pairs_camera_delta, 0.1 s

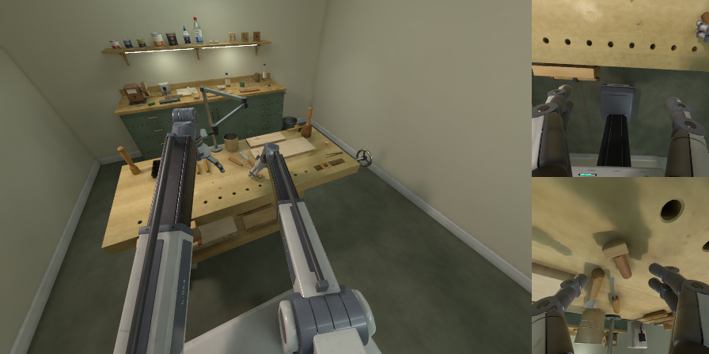R -59 -34 1100, -35 43 83, -57 61 -55, 85, tips 0 -55 146, 12 47 146, -12 48 146. L -256 -11 739, 0 73 69, 92 -27 29, 126, tips 0 75 145, 12 -74 147, -12 -74 147. Camera 771, 0 -73 -69

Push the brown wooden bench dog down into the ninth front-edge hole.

R: position x=+0 y=+0 z=+0 rotation rx=+0.1 ry=+0.0 rz=+0.0 grip=-18 thumb thumb_x=+0 thumb_y=+8 thumb_z=+0 index index_x=+0 index_y=-13 index_z=-12 middle middle_x=+0 middle_y=-12 middle_z=-11 | L: rotation rx=+0.1 ry=+0.0 rz=+0.0
